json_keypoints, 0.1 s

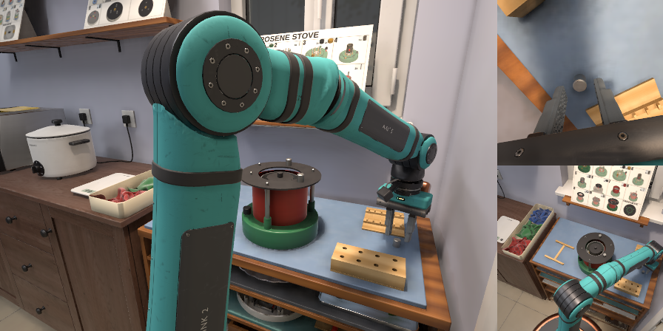R 643 -160 49, 0 0 -100, 10 99 0, 36. Camera -87 -268 449, 73 61 -31, 63 -78 -3
{"arm": {"points": [643.1, -159.8, 169.4, 640.6, -187.3, 49.3, 646.3, -131.9, 49.4]}}

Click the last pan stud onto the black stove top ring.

{"arm": {"points": [642.4, -159.1, 148.6, 639.9, -186.6, 28.6, 645.6, -131.2, 28.7]}}
